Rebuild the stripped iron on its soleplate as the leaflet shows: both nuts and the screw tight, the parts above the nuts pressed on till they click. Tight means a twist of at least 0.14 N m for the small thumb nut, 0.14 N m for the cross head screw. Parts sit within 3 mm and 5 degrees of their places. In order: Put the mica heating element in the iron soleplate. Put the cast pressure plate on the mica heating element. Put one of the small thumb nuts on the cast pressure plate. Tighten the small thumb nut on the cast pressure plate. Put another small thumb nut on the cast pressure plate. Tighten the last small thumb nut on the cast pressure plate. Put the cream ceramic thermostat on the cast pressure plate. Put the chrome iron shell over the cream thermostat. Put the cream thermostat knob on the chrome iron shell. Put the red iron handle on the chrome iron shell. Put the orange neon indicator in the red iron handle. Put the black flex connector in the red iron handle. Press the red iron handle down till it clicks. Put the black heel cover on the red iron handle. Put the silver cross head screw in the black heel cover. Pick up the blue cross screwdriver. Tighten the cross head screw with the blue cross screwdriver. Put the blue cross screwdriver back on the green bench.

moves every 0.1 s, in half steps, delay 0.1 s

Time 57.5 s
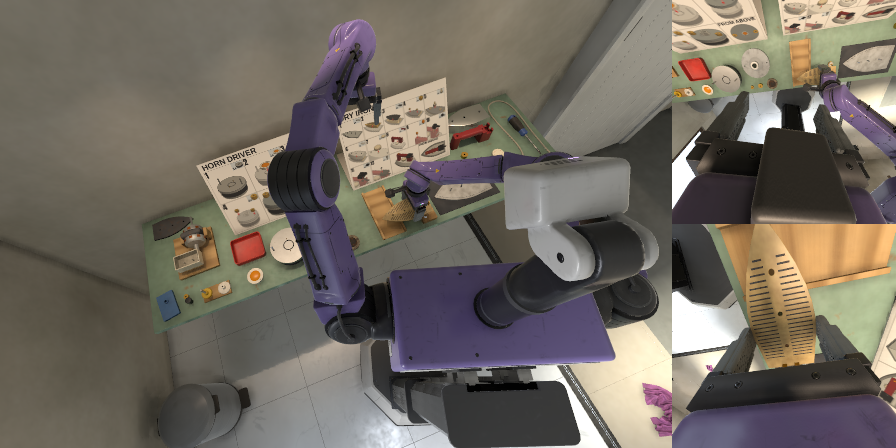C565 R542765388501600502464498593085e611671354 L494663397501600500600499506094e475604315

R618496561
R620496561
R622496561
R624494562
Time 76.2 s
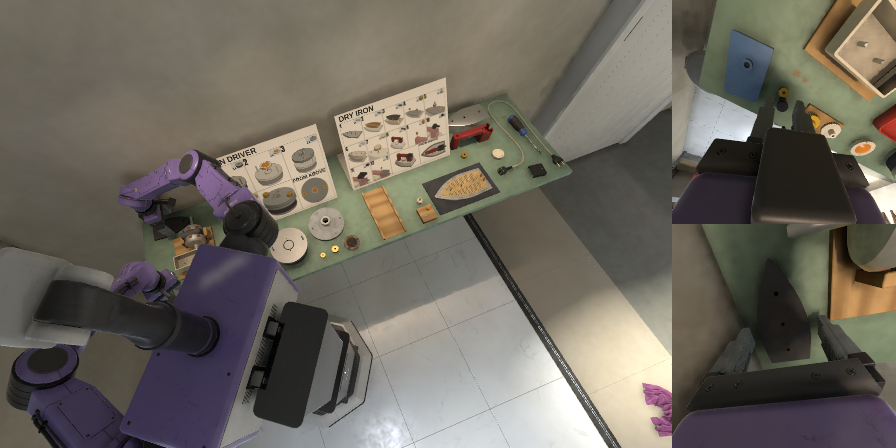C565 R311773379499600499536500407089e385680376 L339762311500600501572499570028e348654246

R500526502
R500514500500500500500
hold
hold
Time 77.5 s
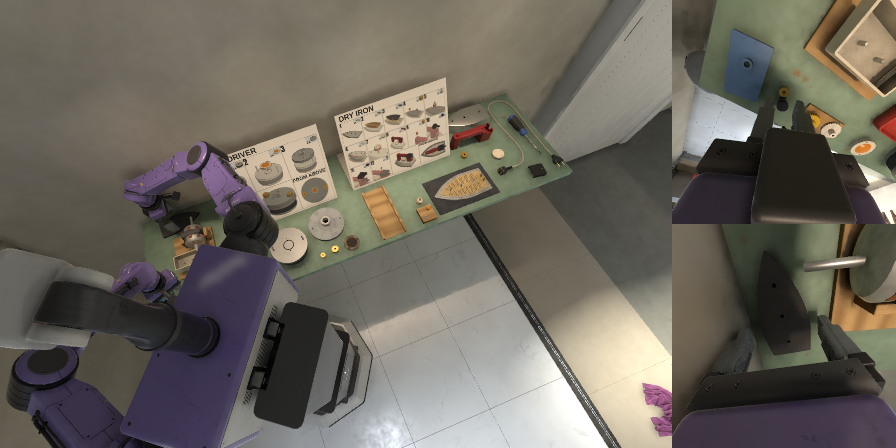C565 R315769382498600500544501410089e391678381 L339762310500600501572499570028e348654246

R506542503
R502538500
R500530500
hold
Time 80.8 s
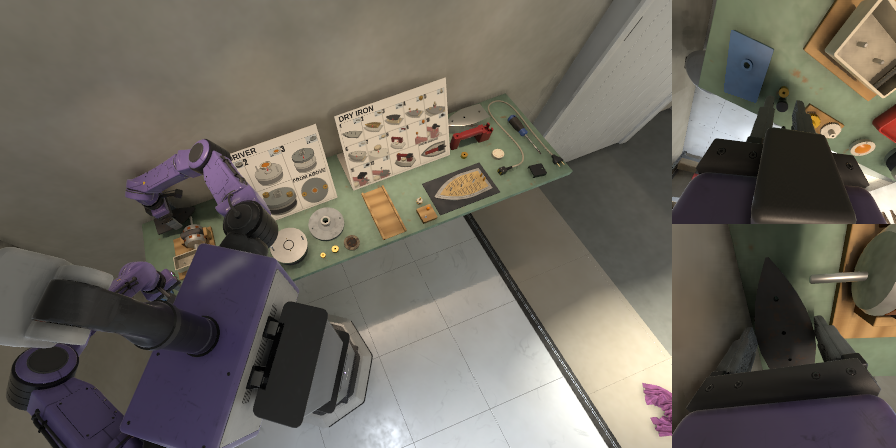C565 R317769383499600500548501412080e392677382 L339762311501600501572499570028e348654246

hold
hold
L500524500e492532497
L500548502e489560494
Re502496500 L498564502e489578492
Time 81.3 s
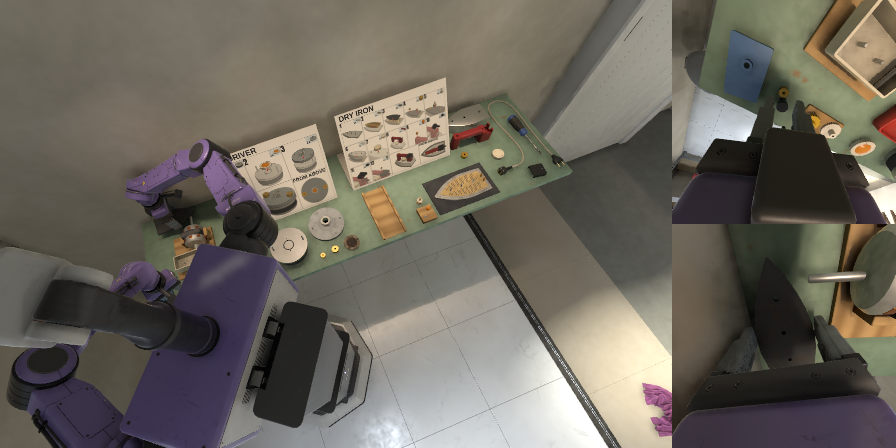C565 R317769383499600500548501412080e392677382 L339762311500600501572499570028e348655246

L498558502e493572493
L500546500500500502500e497558493
L502532500e500542498
R502494500 L500516500e500522498
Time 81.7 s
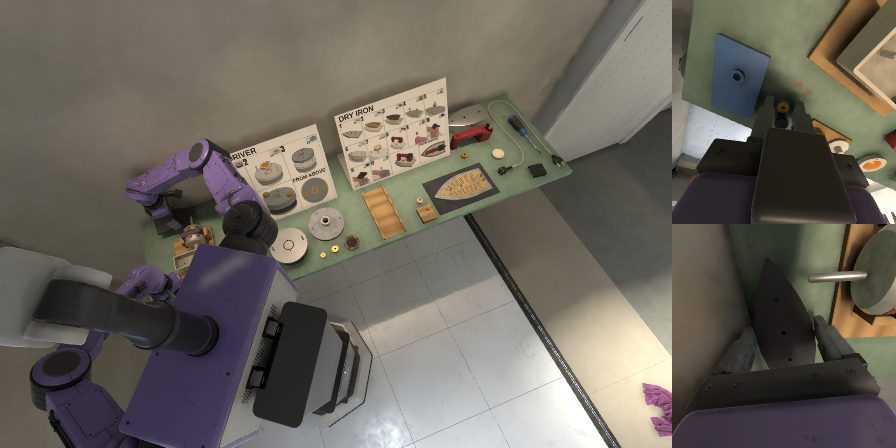C565 R317769383499600500548501412080e392677382 L338773311501600501572499570028e346668245

hold
L500502498
hold
hold
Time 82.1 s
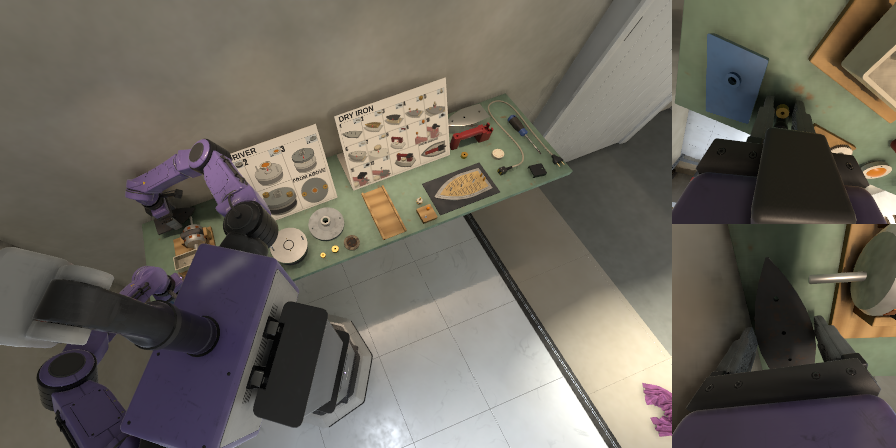C565 R317769383499600500548501412080e393677382 L338776311500600501572500570028e346671244

hold
hold
L502498498
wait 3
L500498498500500500472
hold
hold
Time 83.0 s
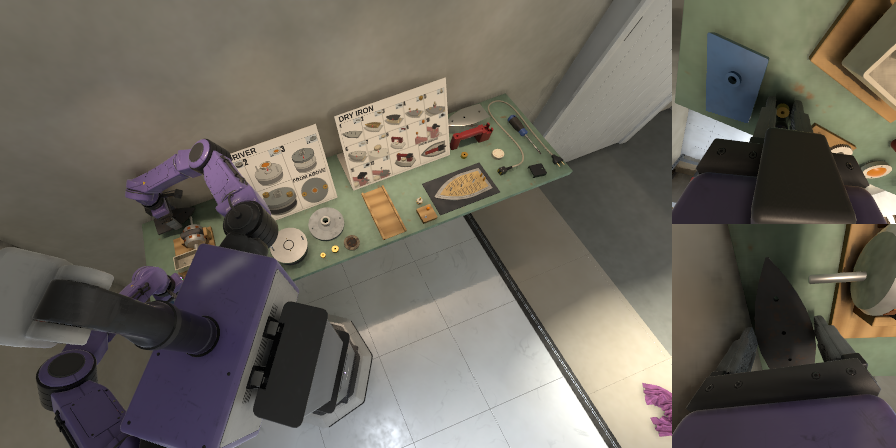C565 R317769383499600500548501412080e393677382 L339776311500600501572500570024e346671244

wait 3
L500484498
L500468498
L500456498
L500458498
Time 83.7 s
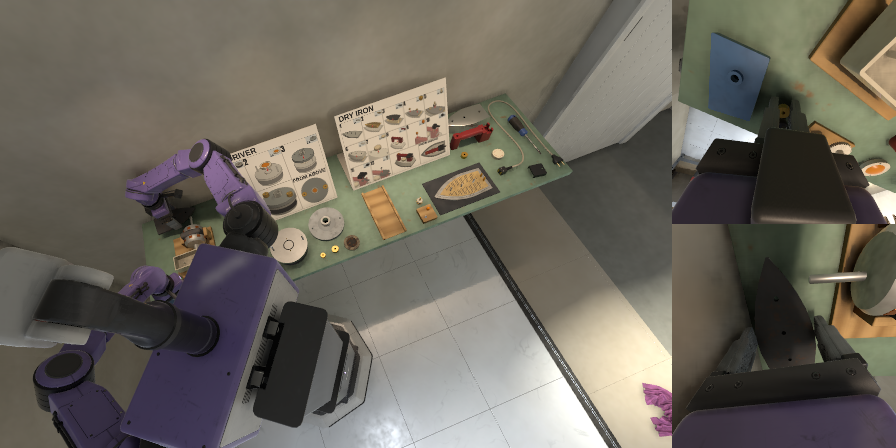C565 R317769383499600500548501412080e393677382 L338774311500600501572500570016e346669244

L502466500
L502476500
hold
hold
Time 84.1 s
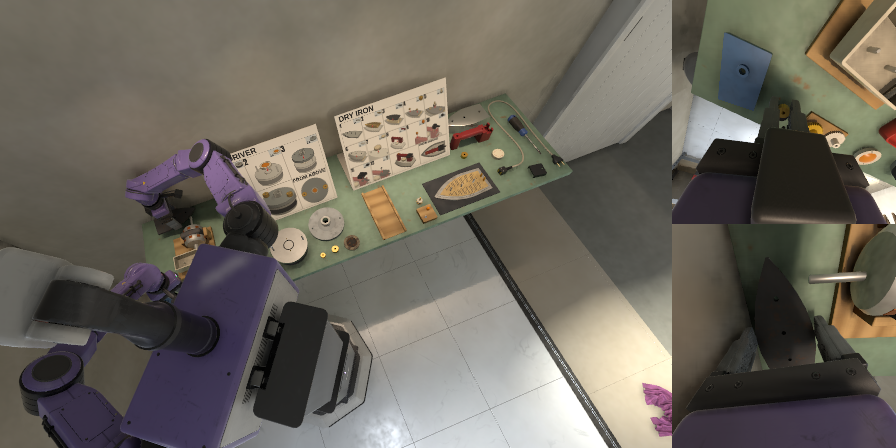C565 R317769383499600500548501412080e393677382 L339767311500600501572500570016e345664243

hold
R497478493 L501470496
R493460491 L500442490e489460480
R490442484 L496416463500506500500e479432454
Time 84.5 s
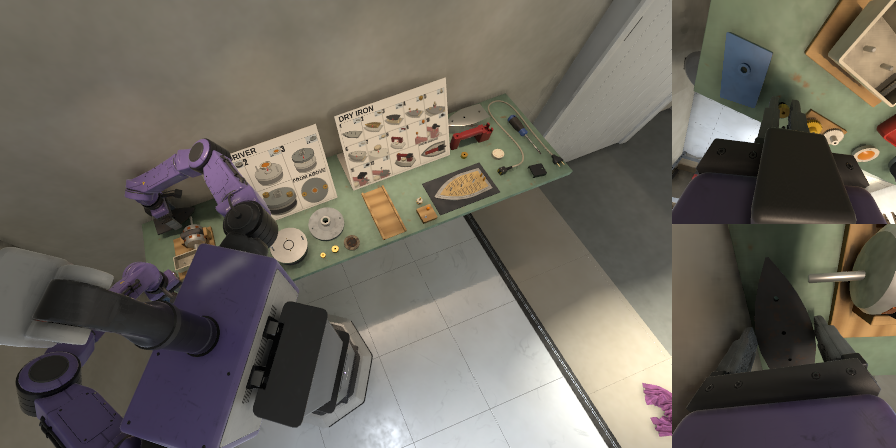C565 R317768383499600500548501412080e393677382 L338765311500600501572500570016e345663243

R491440482 L491412430500514500500e471424427
R494438475 L486422397500520500500e469422402
R499436467 L482436378498524498500e471430384
R509432453 L480446367498524498500e478440377
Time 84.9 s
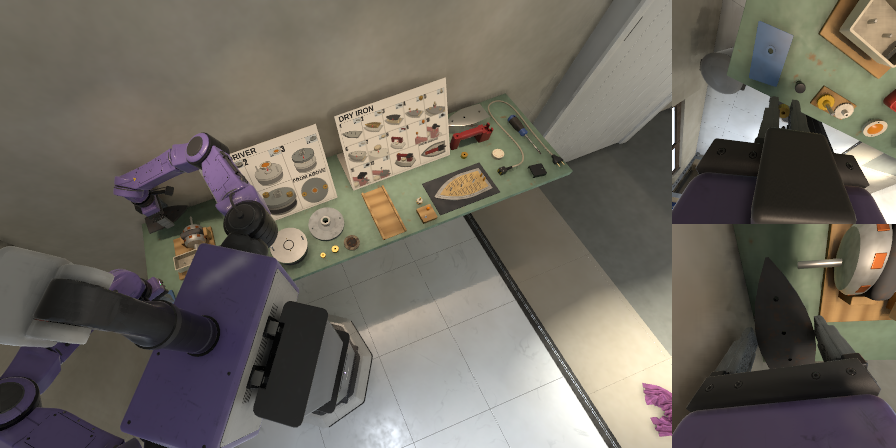C565 R315758379499600500548501412080e393672383 L337750299499600501577500564016e340649231

R517428442 L481450363498522498500e487448373
R524426435 L483450362498522500500e498452366
R526424433 L483450362498522500500e509460364
R526426433 L483452362498524500500e520468359
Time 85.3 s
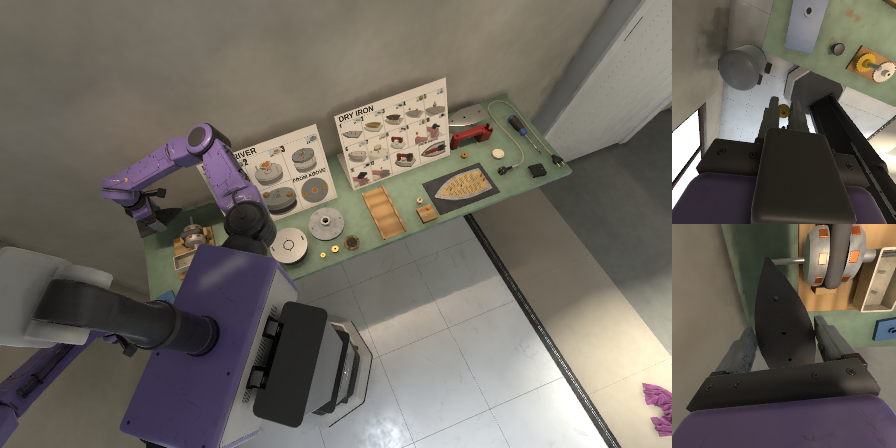C565 R318748371498600501548501412080e396666386 L334742278500600501584499554016e338639209

R524432437498494500500 L483452362498524500500e530478355
R524452451498470500500 L483454364498522500500e542486357
R525472467498438500500 L484454370498522500500e551494364
R530486478500410498500 L487460387498518498500e552502383
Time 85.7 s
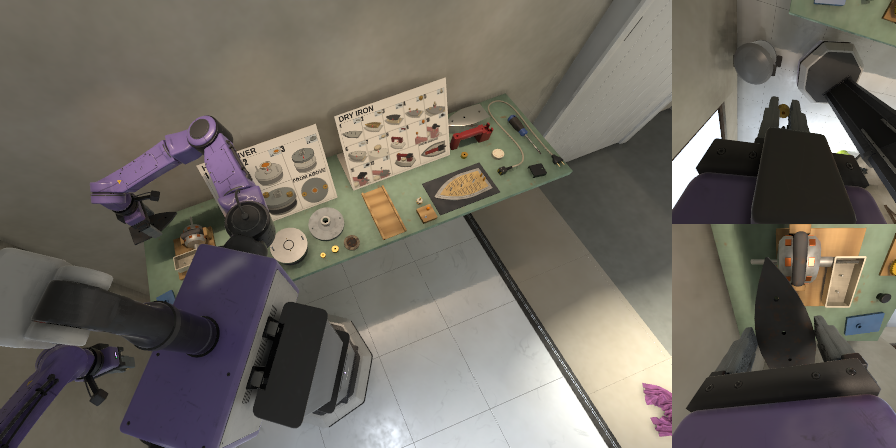C565 R323736360498600500556501417080e399661388 L330732251500600502592500540016e343635183

R531488481500394500500 L490466407496516497500e549506406
R534488477500388500500 L494478436496512499500
R534488477500386500500 L495488457
R534488477500386500500 L499496478498504500500
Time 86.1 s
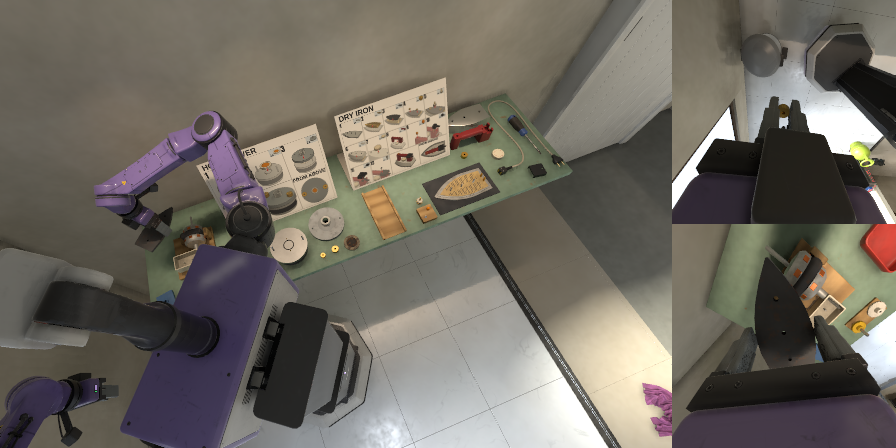C565 R329734357499600499595501468080e403659389 L329727236500600501595499531016e352635164

R532490479500384500500
R532490479500384500500 L500500498
R532488477500384498500
R534488477500384498500
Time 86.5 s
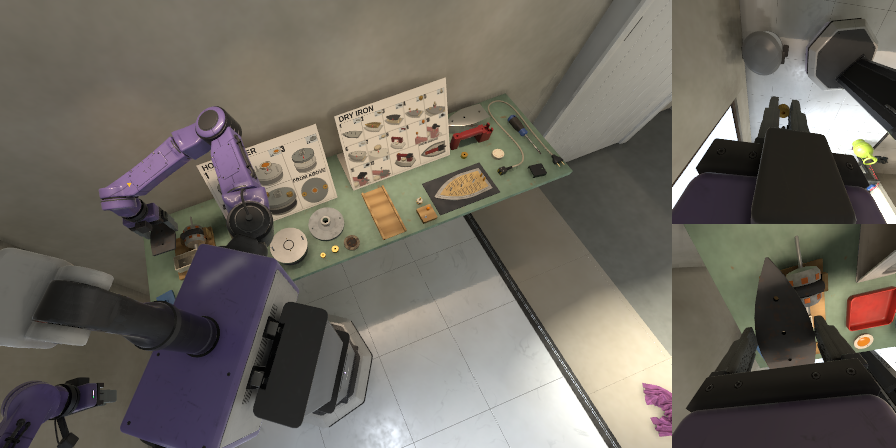C565 R334733355500600499592500539080e406657391 L328727234501600500595499530016e353636162

R534488477500386498500
R534488477500386500500
R534488477500384500500
R536490477500384500500
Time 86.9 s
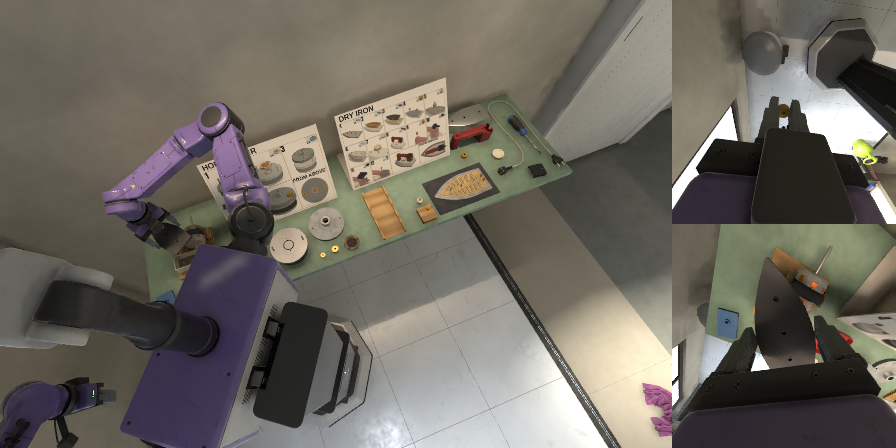C565 R339731351501600500544500590080e409655391 L328727234501600500595499530016e353636162

R534488479500384500500
R534488479500386500500e512496502
R534488479502384500500
R534490479502384500500
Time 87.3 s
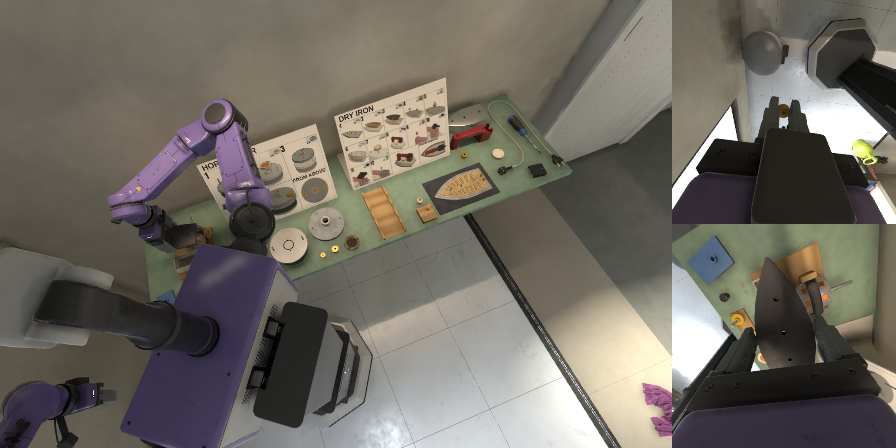C565 R343730348500600501482499598080e412653392 L328726234501600500595499530016e353636162

R534488479502386500500
R532488479500394498500
R527490480500404498500
R521492485500426498500
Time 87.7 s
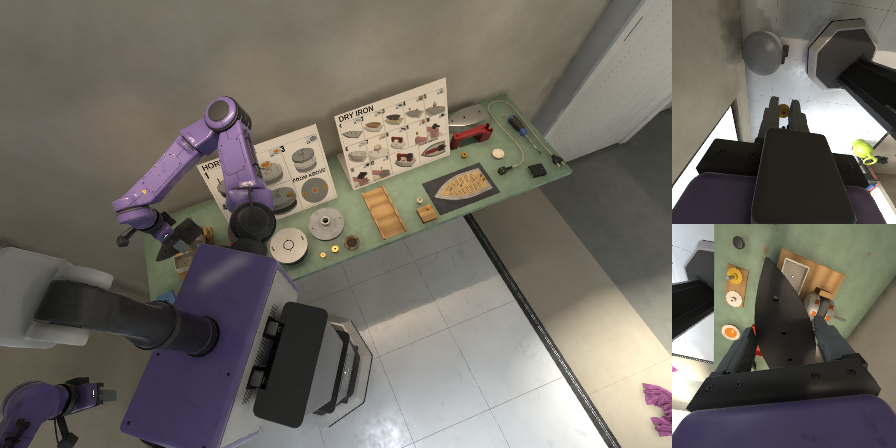C565 R349729343499600501418498557080e414652393 L328726234501600500595499530016e353636162

R514494490500450500500
R507494495500474500500
hold
hold
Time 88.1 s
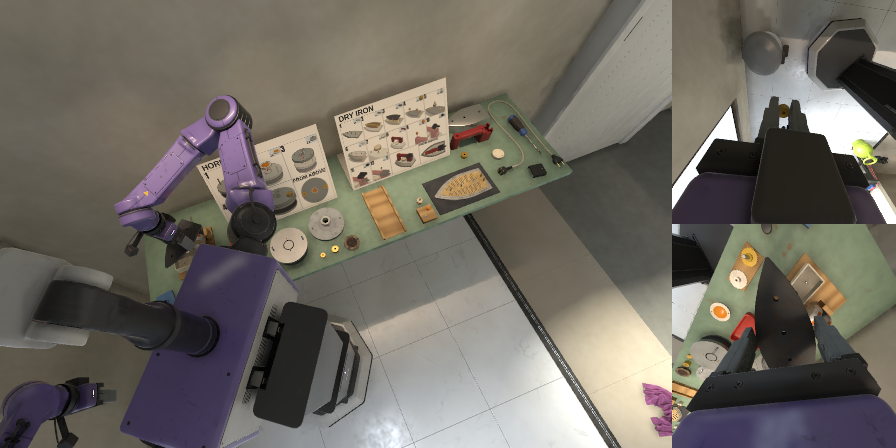C565 R351728341499600501405498531080e415651393 L328727234501600500595499530016e353636162

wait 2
B500500507
R502496498 B500500519
B500500535
R499496496502500500500 L501500494 B500500548
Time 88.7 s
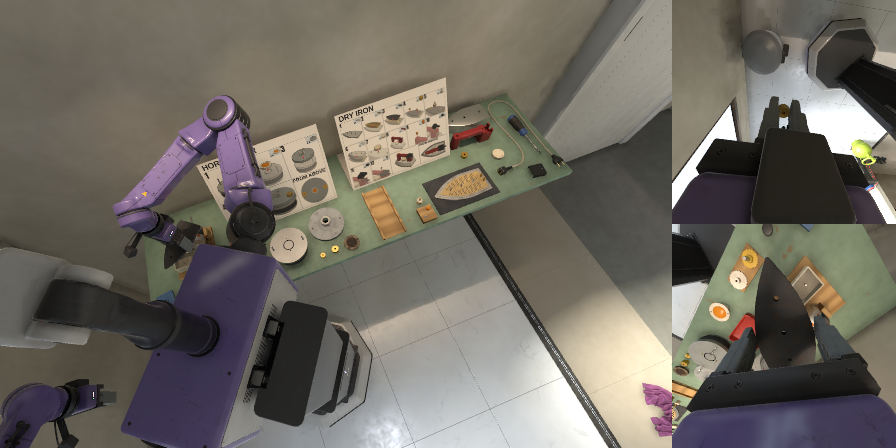C565 R349728340499600501404499529080e412651392 L329726232501600500595499532016e355636161

B500500559
B500500567
R501496496 B500500574
B500500578
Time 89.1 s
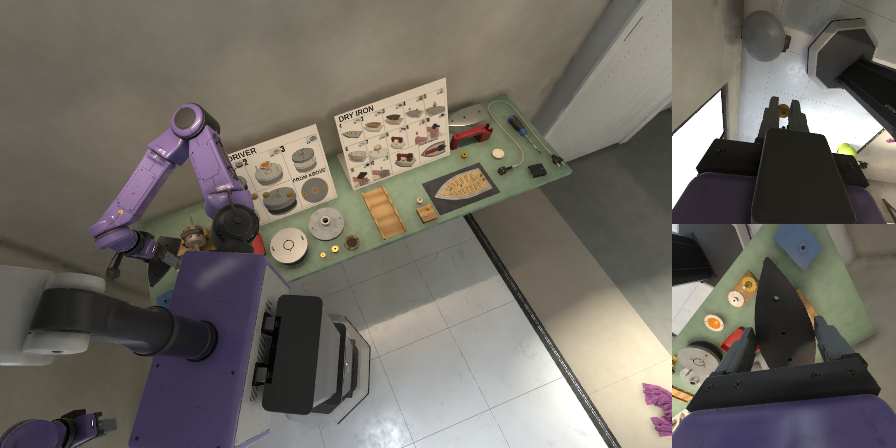C565 R339728327498600501401498516080e392651387 L334727218501600500590499544016e372636149

B500500580
L502500498 B500500578
B500500573
B500500566
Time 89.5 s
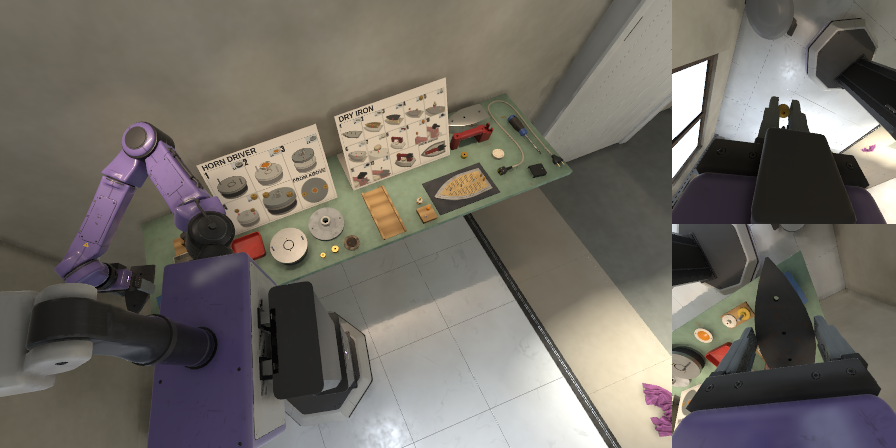C565 R325728300498600501400498491080e364650373 L347727193501600500576499565016e399636137

B500500556
B500500545
R501496504 L500498502 B500500532
B500500518
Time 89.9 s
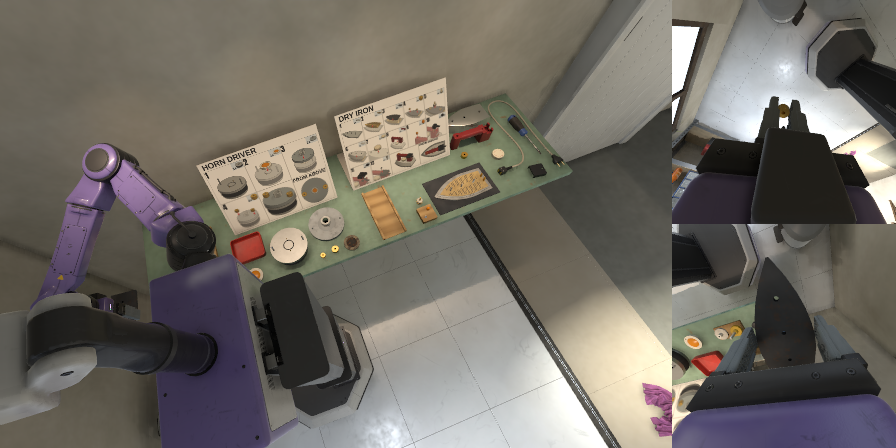C565 R320728281498600500403498474080e346650359 L360727179500600501564499577016e420636132

B499500505
R501496504 L499498504 B494500499
B488500499
B480500500
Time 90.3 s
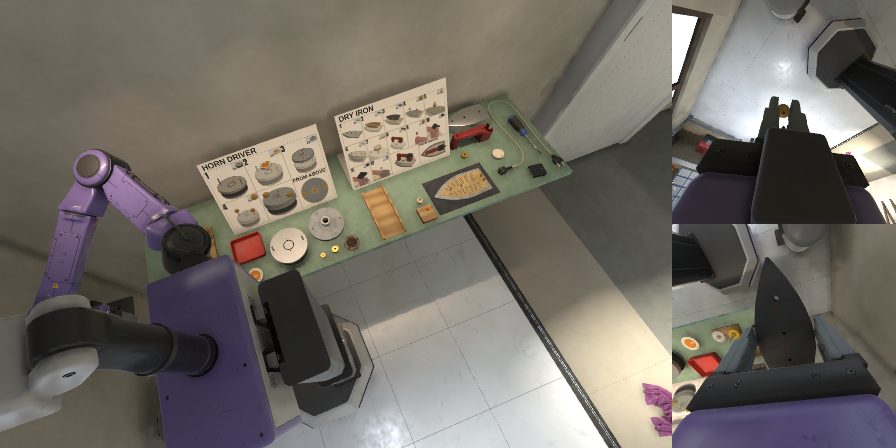C565 R320728278498600500404498471080e344651357 L363727177501600501561499579016e424636132

B474500500
B467500500
B461500500
B455500500
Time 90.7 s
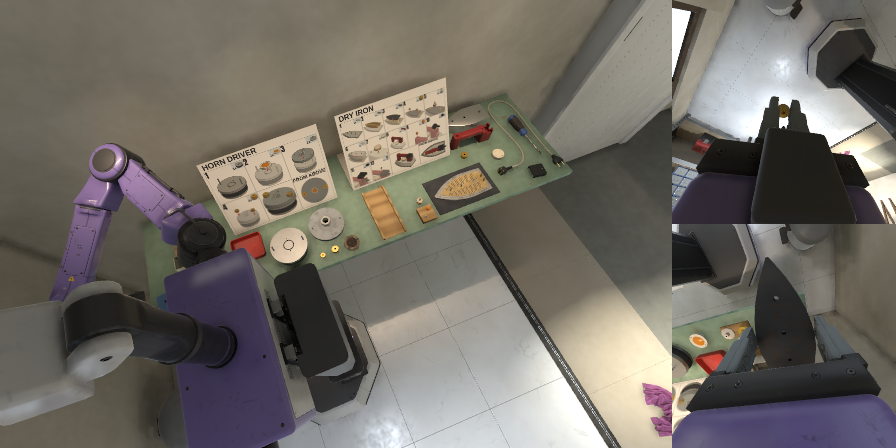C565 R330728282498600500404498471080e354651361 L372726181501600501561499579016e434636136

B450500500
R504494501 B445500500
B440500500
B436500500
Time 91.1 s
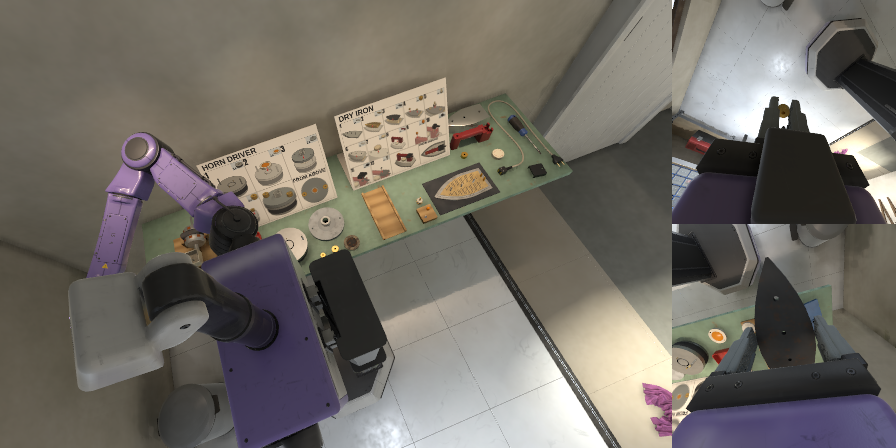C565 R345729288498600500404498471080e372651368 L388727187501600501561499579016e452636144

B432500500
B429500500
B427500500
B425500500
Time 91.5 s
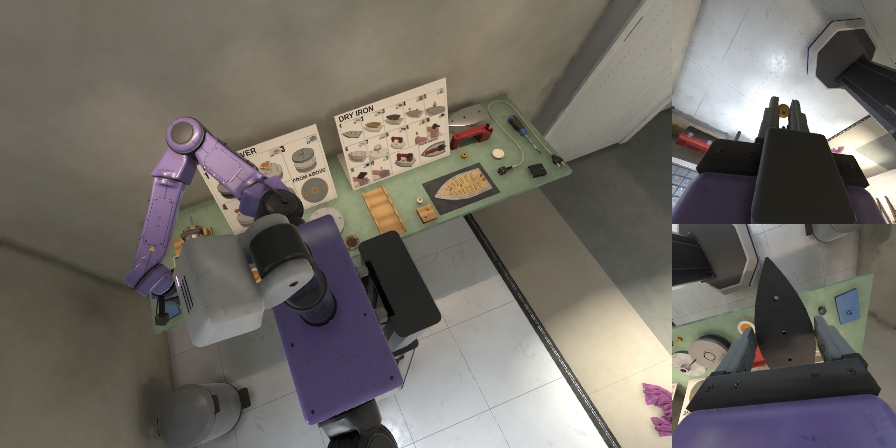C565 R374728299498600500404498471080e398651379 L417726199501600501561499579016e478636154

B424500500
B423500500
B423500500
B423500500
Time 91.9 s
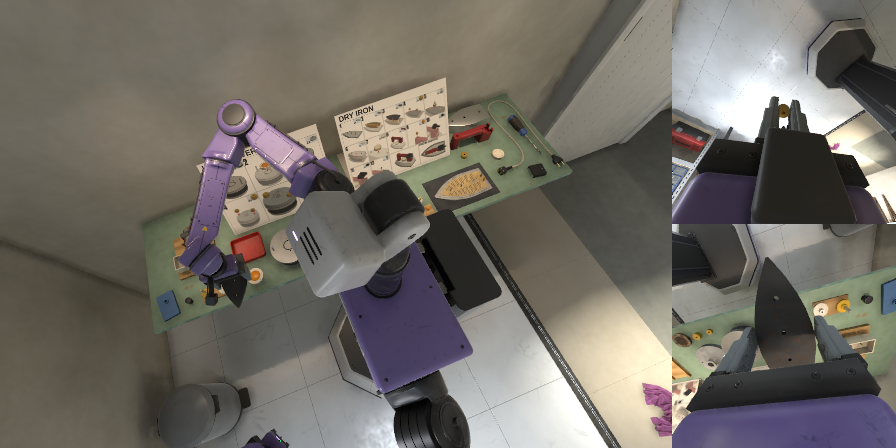C565 R403728311498600500404498471080e427651390 L446726210501600501561499579016e507636165

B424500500
B426500500
B429500500
B432500500
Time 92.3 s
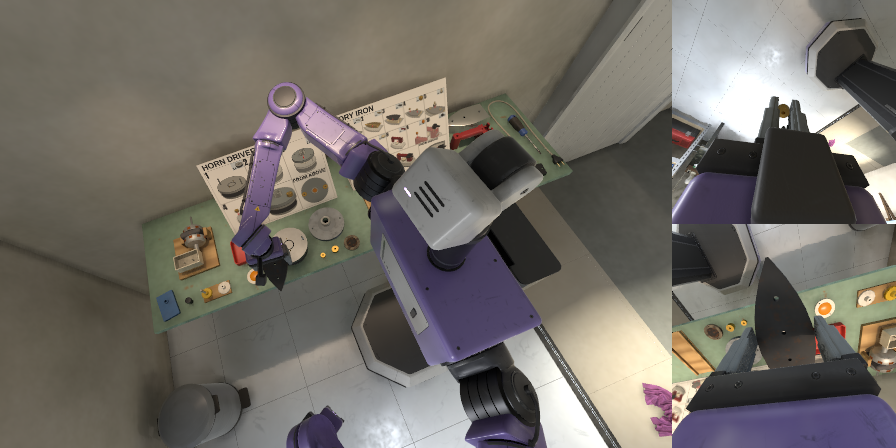C565 R433728323498600500404498471080e456651402 L475726222500600500561499579016e536636177

B436500500
B440500500
B444500500
B449500500
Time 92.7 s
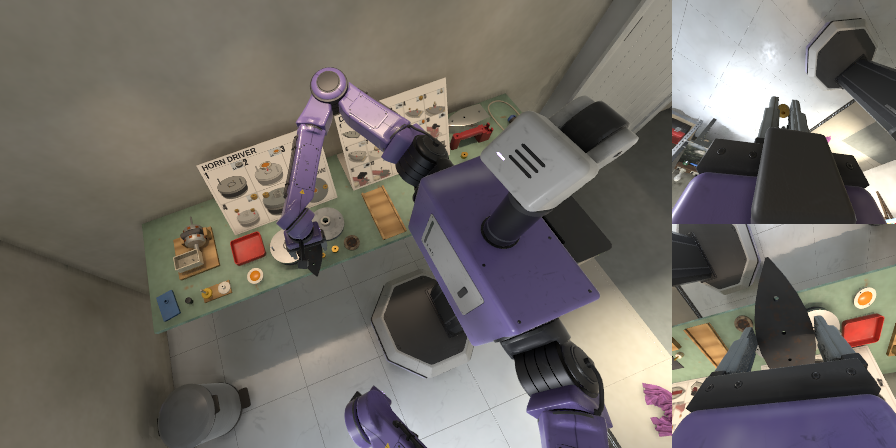C565 R458728333498600500404498471080e481651412 L500726232500600500561499579016e561636187

B454500500
B460500500
B466500500
B473500500
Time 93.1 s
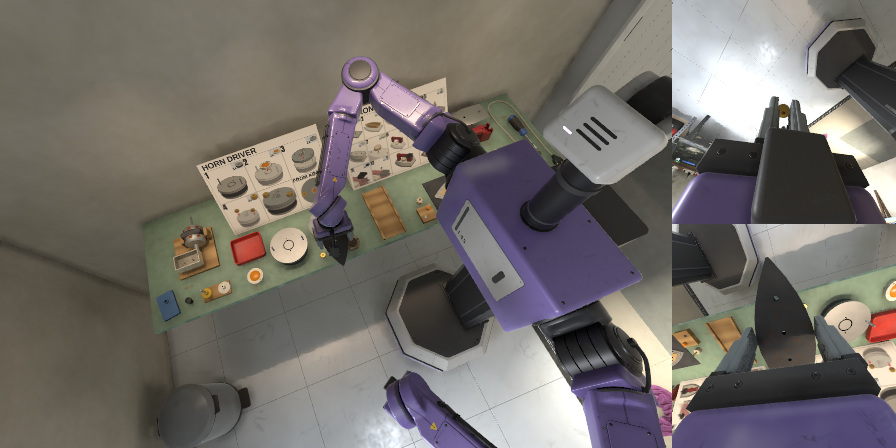C565 R476728340498600500404498471080e499651419 L518726239500600500561499579016e579636194

B480500500
B487500500
B493500500
B498500498
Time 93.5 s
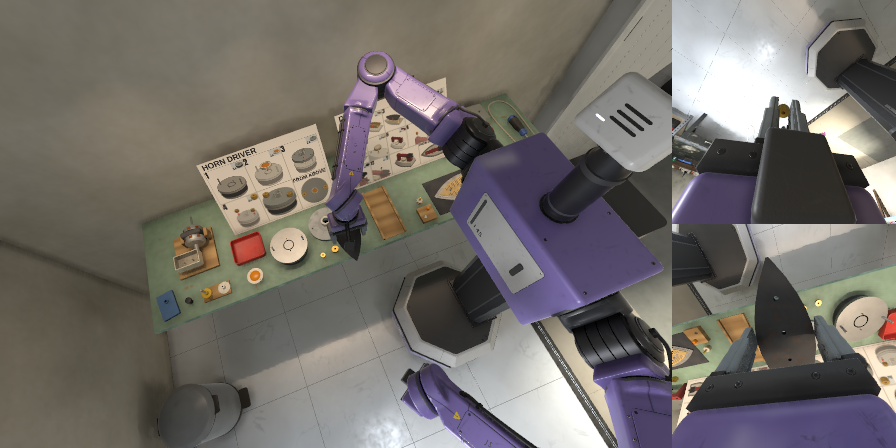C565 R484728343498600500404498471080e507651422 L527726242500600500561499579016e588636197

B500500493
B501500485
B500500476
B500500469
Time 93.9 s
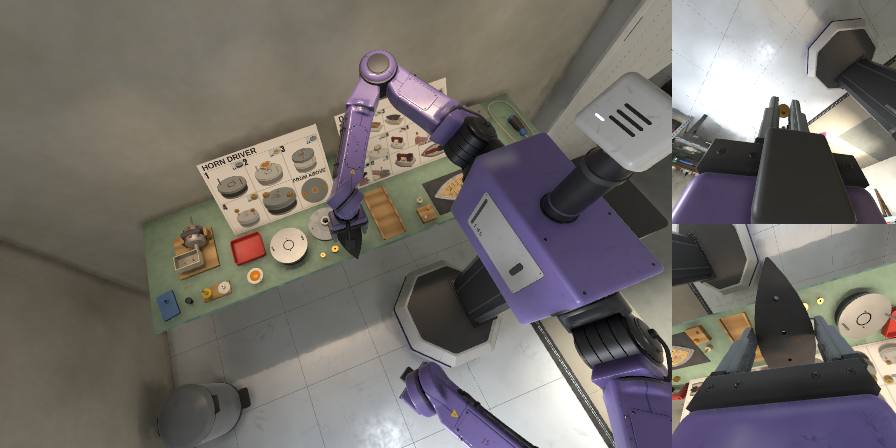C565 R485728345498600500404498473080e510651424 L525727244501600501563499578016e586636198

B500500463
R502496502 L500500502 B500500456
B500500449
B500500443
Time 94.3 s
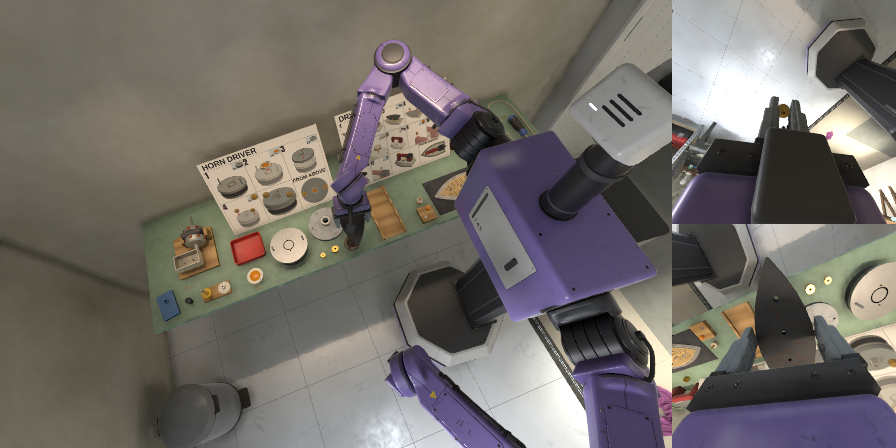C565 R487728355498600500402498481080e520651433 L519726251501600500569499572016e573636200

R502496502 B500500438
L502498502 B500500433
B500500428
B500500424
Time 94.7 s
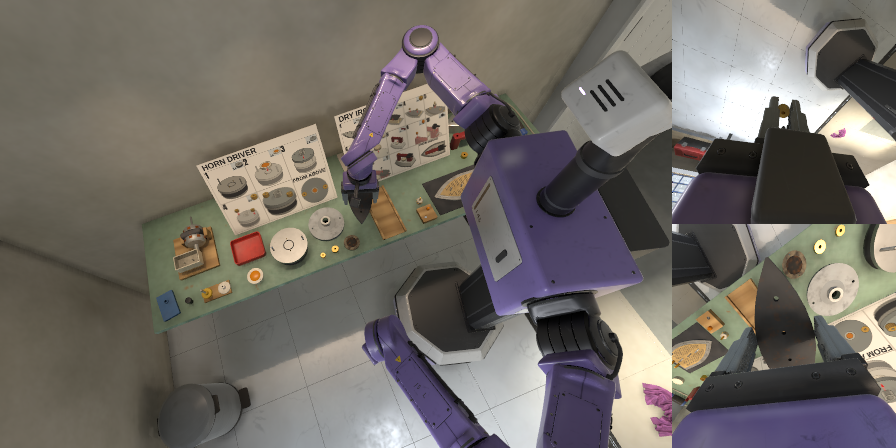C565 R495728377498600501400498500080e541651446 L506727268501600500582499558016e551636207

R502496500 B500500421
R502496500500502500500 B500500418
B500500415
B500500412
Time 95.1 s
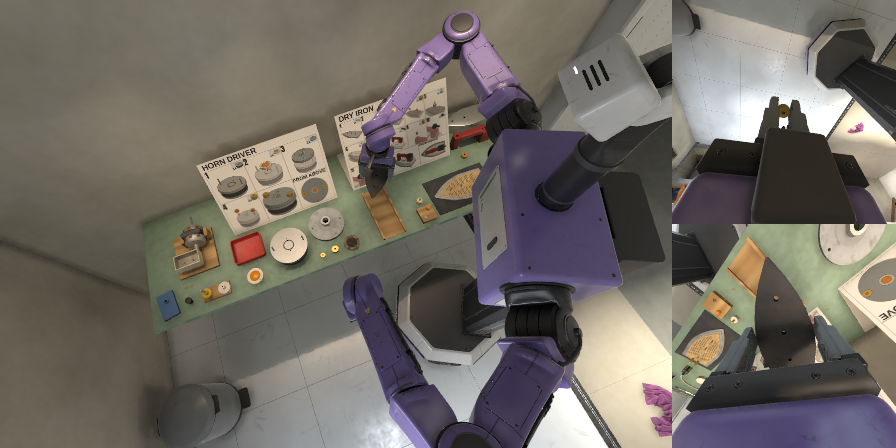C565 R507728397498600501402498520080e569651456 L496726288501600500591499541016e526635222

L502500500 B500500411
B500500411
B500500411
B500500411
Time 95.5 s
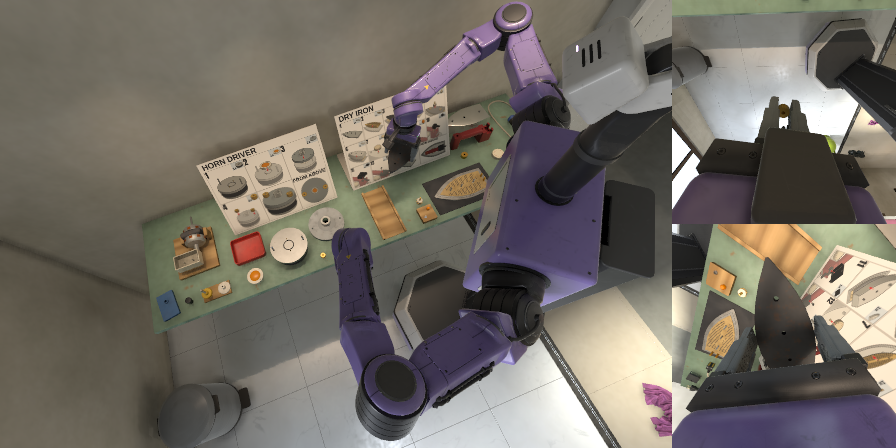C565 R531728420499600501412498547080e603651460 L490727319501600500599499513016e502635244

B500500412
B500500415
B500500418
B500500421
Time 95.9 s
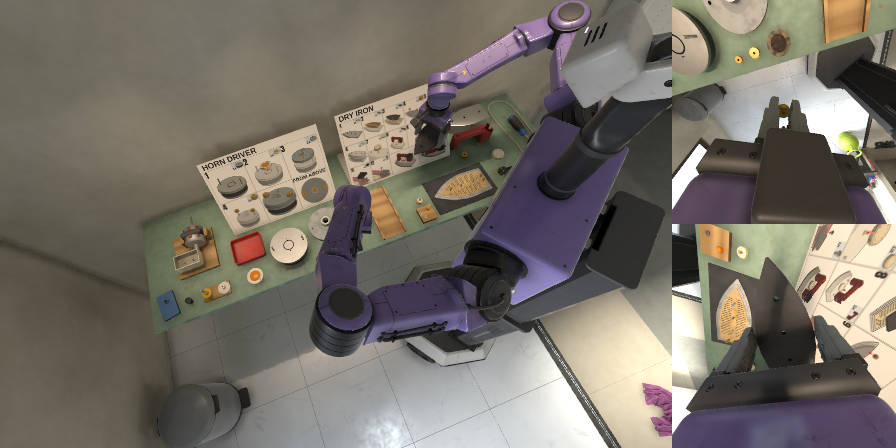C565 R557728435499600501426498568080e637651455 L492727347501600500599499488016e485635271

B500500424
B500500429
B500500434
B500500439
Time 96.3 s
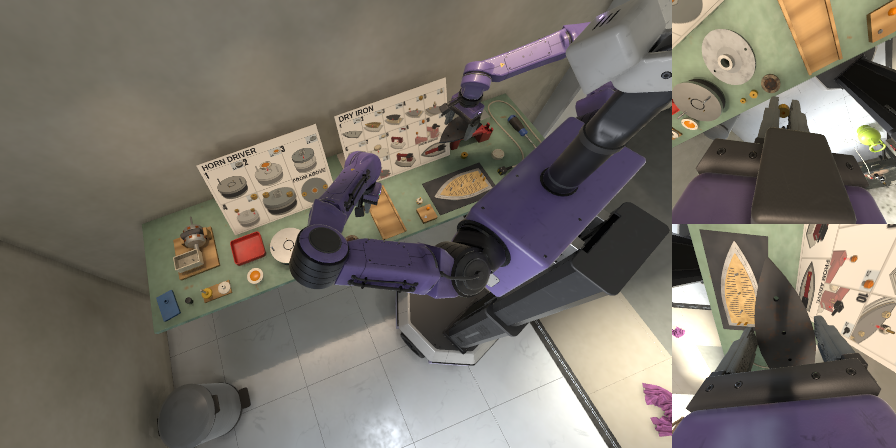C565 R582728442499600502443498582080e664651445 L499727370501600500594499467016e476635298

B500500444
B500500451
R498496498 L498498498 B500500458
B500500464
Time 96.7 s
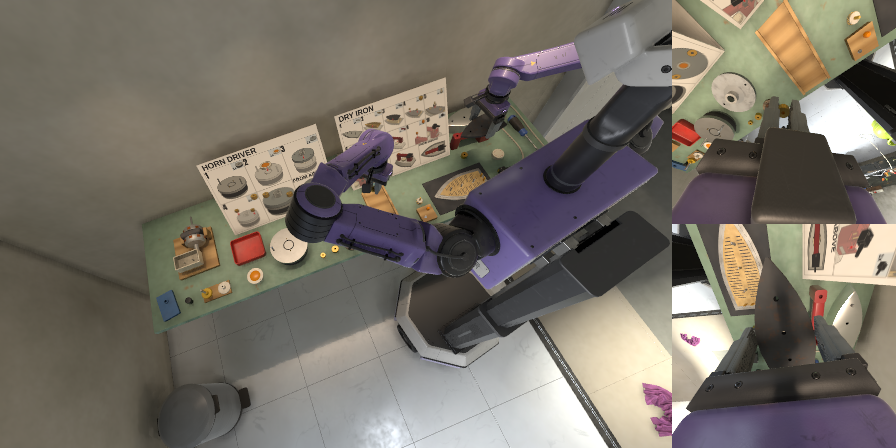C565 R601728444500600502457498590080e683651433 L508727386501600499588499452016e473635319

B500500471
L499500496 B500500478
R498494500500498498500 B500500486
R496494499
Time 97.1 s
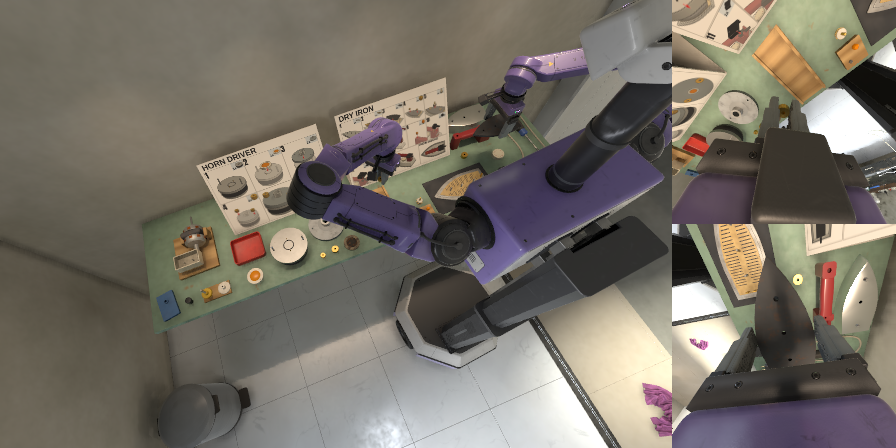C565 R611728443500600502465498594080e692651425 L514726394501600499583499445016e473635330

L498500498
hold
hold
hold
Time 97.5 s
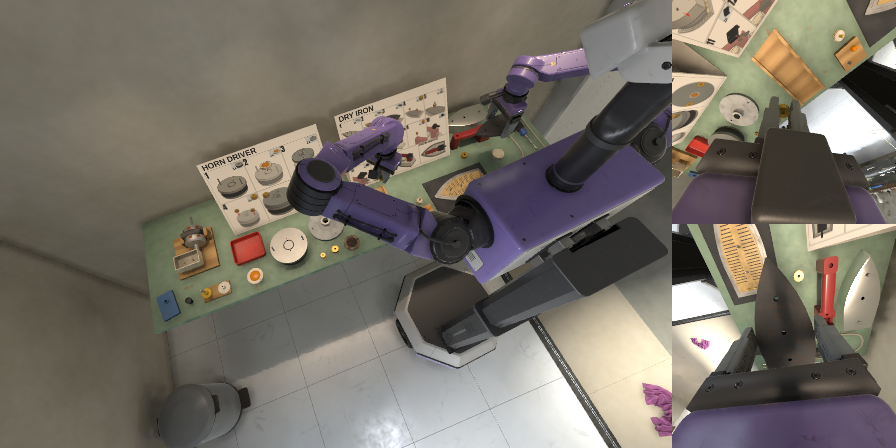C565 R612728443501600502465499594080e692650425 L514727395501600500583499444016e473636331

hold
R490510484
R477526468
R460550447
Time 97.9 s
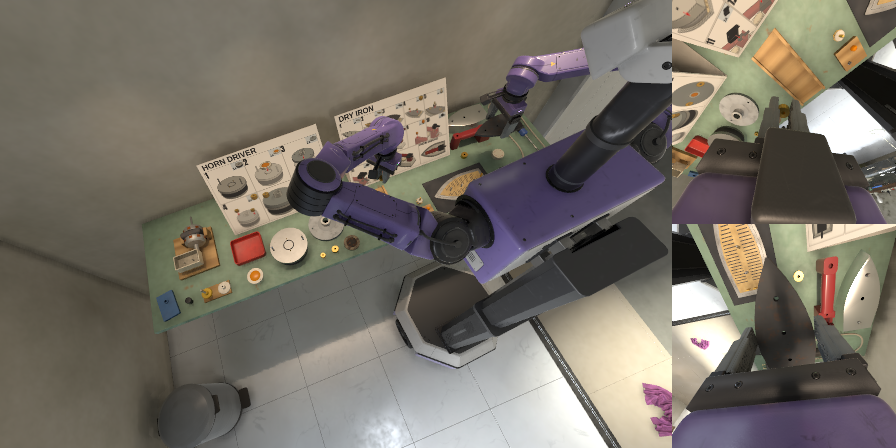C565 R612729443500600502465498594080e692650425 L514726395501600500583499444016e473636331

R449566436498500500500
R444580427
R445584425498498500500
R445584425498498500500
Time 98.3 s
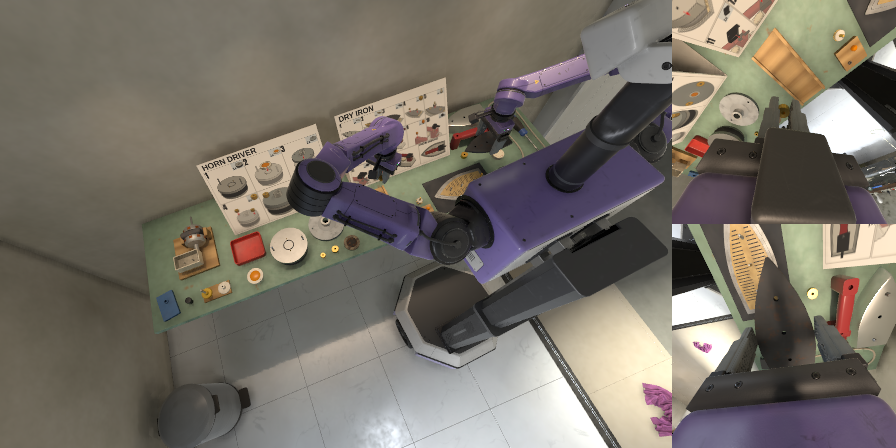C565 R604740433501600501465499594080e682652431 L514727395501600500583499444016e473635331

R446580427
R450574434498500500500
R457568441
R468558457
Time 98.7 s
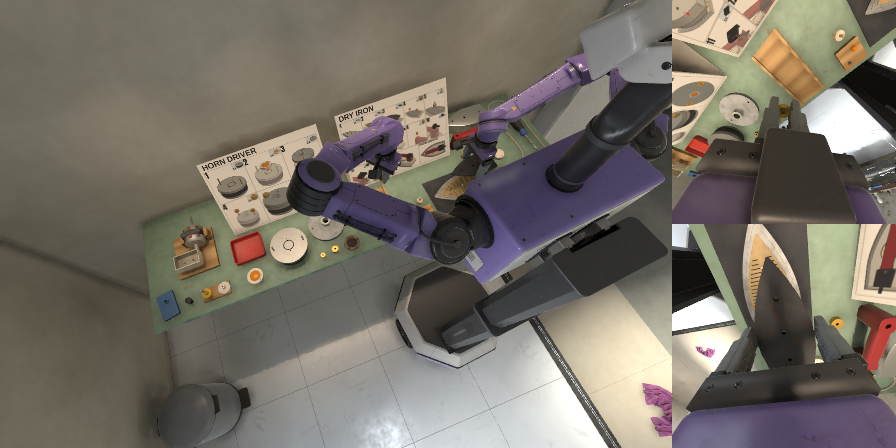C565 R594755420502600500465501594080e666659438 L514727395500600500583499444016e473635331

R480550473
R492538489
R499528494
R502514498
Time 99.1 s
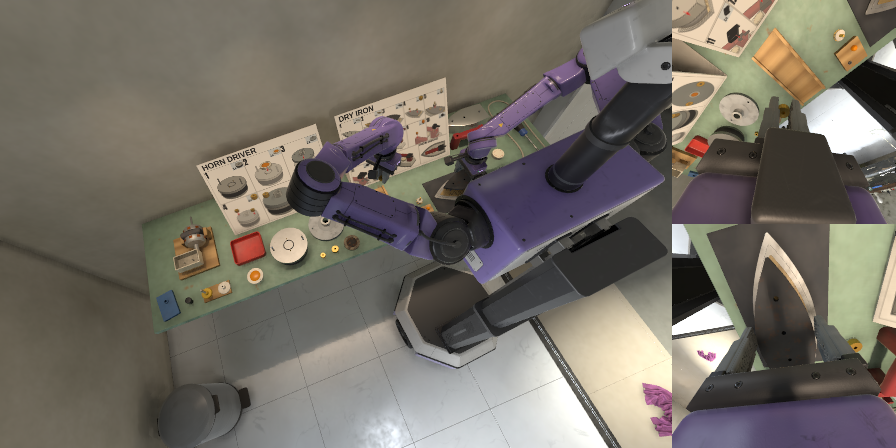C565 R590766414502600500465501594080e657666440 L514727395501600500583499444016e473635331

R502504498
hold
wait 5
R500498500
hold
